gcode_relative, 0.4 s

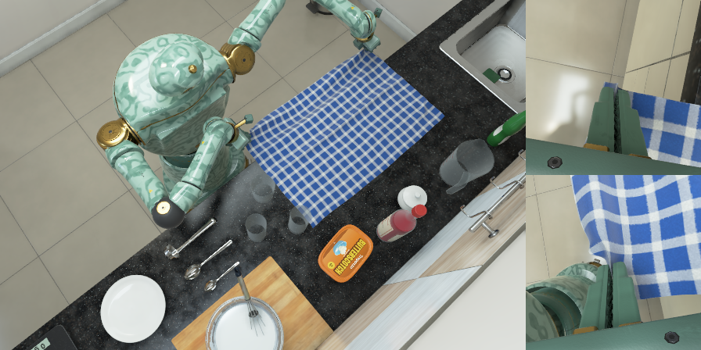R 311 119 22, -1 51 -86, 100 0 0, 3. L 315 725 18, 1 41 -91, 100 -1 0, 2. Camera 807 -209 1280, -26 21 -94, 64 77 -1

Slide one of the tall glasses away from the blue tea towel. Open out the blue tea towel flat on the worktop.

T1 G91 G1 X0.0 Y0.0 Z0.0 A0.0 B0.0 C0.0 S0.0
T2 G91 G1 X0.4 Y2.5 Z24.7 A0.0 B0.0 C0.0 S44.6
